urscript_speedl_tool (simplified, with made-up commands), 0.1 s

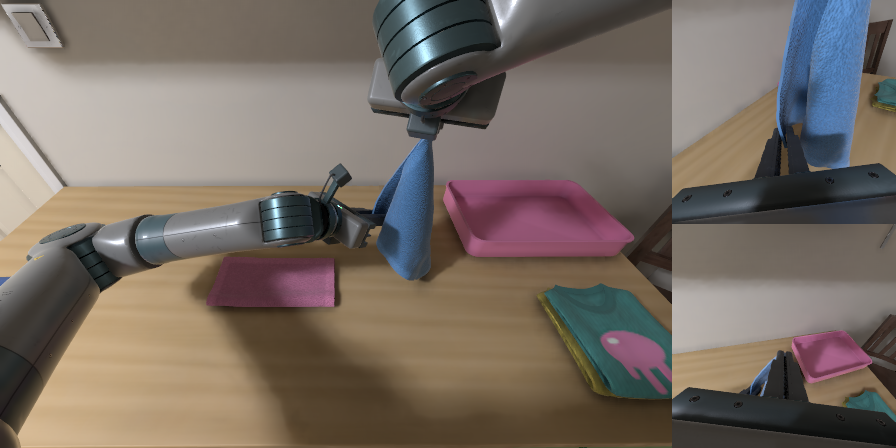R 147 192 439, 31 57 76, 93 0 -37, 3. L 90 417 480, 62 50 60, 69 0 -72, 10. Base. Head 0 42. Camera 1313, 0 67 74, 100 0 0

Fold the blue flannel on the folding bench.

right: speedl(in_tool([0.000, 0.000, 0.000, 0.00, 0.00, 0.00]), a=5)
right: rq_move(252)
left: speedl(in_tool([-0.004, 0.012, 0.000, 0.02, 0.05, 0.04]), a=5)
left: rq_move(254)
set_base([0.000, 0.000, 0.00])
set_head([0.00, 0.00])
